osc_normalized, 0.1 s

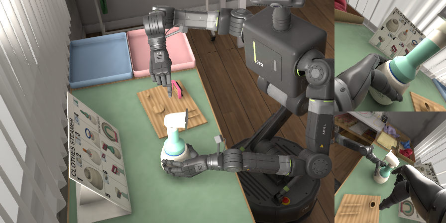R 496 -103 274, -9 4 -100, 53 85 -1, 71, tips 15 -11 123, 15 105 124, 6 44 74, -10 40 66, -22 39 59. L 583 36 60, 17 -95 -26, -98 -17 -1, 96, tips 16 18 120, 22 -100 126, 5 -101 127, -12 -103 122, -28 -98 106. Base. Camera 1044 879 1192, -34 -64 -68, -83 54 -9

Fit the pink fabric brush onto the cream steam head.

[-0.060, -0.093, -0.044, 0.012, 0.020, 0.029, -0.48, 0.000, 0.000, 0.000, 0.000, 0.000, 0.000, 0.000, 0.000, 0.000, 0.000, 0.000, 0.000, 0.000, 0.000, 0.000, 0.000, 0.000, 0.000, 0.000, 0.000, 0.000, -0.83, 0.000, 0.000, 0.000, 0.000, 0.000, 0.000, 0.000, 0.000, 0.000, 0.000, 0.000, 0.000, 0.000, 0.000, 0.000, 0.000, 0.000, 0.000]
